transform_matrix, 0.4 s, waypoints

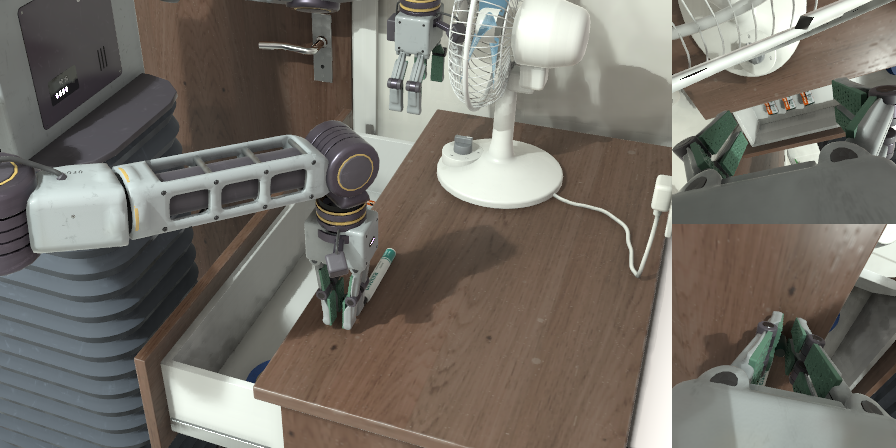R 610 -166 981, 0 1 -100, -100 0 0, 15. L 576 251 1092, 0 0 -100, 0 -100 0, 112. Camera 972 -1040 1770, -32 76 -57, 93 38 -2
right matrix: 0.004 -1.000 -0.002 0.610 -1.000 -0.004 0.007 -0.166 -0.007 0.002 -1.000 0.981; gripper: 0.015
left matrix: 1.000 0.000 -0.001 0.576 0.000 -1.000 0.003 0.251 -0.001 -0.003 -1.000 1.092; gripper: 0.112

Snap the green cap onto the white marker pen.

right matrix: 0.003 -1.000 -0.001 0.609 -1.000 -0.003 0.005 -0.166 -0.005 0.001 -1.000 0.984; gripper: 0.000
left matrix: 1.000 -0.001 -0.003 0.574 -0.001 -1.000 -0.012 0.245 -0.003 0.012 -1.000 1.092
